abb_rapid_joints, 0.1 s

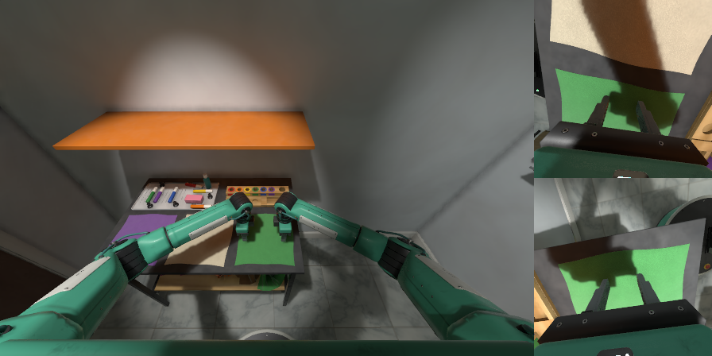R joints 45 21 -68 86 -132 89 147, 559 -72 36, 0 0 -100, -100 -1 0, 50. L joints 44 24 -67 87 -131 88 146, 560 99 34, 0 0 -100, 100 0 0, 50. Torso joints 755. Base. Head 0 43. Camera 139 0 771, 73 0 -68, 0 -100 0
T_ROB_R: MoveAbsJ [44.6,20.7,-68.4,85.7,-131.8,88.5,146.8], vmax, fine, tool0;
T_ROB_R: g_MoveTo 50.3;
T_ROB_L: MoveAbsJ [43.9,23.9,-67.5,87.3,-131.4,87.7,145.8], vmax, fine, tool0;
T_ROB_L: g_MoveTo 49.9;
Set_torso [754.6];
Set_base [0.0,0.0,0.0];
Set_head [0.1,42.9];

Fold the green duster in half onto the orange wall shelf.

T_ROB_R: MoveAbsJ [43.6,20.4,-69.0,84.0,-132.8,86.5,146.3], vmax, fine, tool0;
T_ROB_L: MoveAbsJ [42.9,23.5,-68.0,85.5,-132.4,85.7,145.2], vmax, fine, tool0;
Set_base [0.0,0.3,0.0];
Set_head [0.3,42.9];
